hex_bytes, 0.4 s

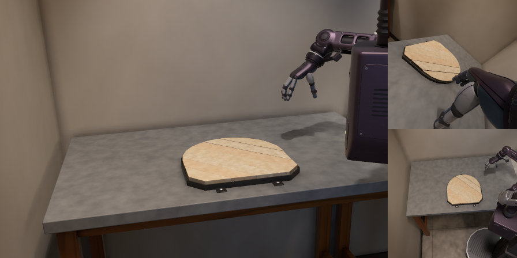R 338 363 1370, -1 100 -8, -98 -3 -21, 81, tips 12 -11 103, 18 88 105, 3 90 106, -11 90 102, -23 88 86. Base. Camera 527, -2 32 95, 100 5 0

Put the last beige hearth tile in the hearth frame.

7F8814804800800800000800800800800800800800800800800800800800800800800800800
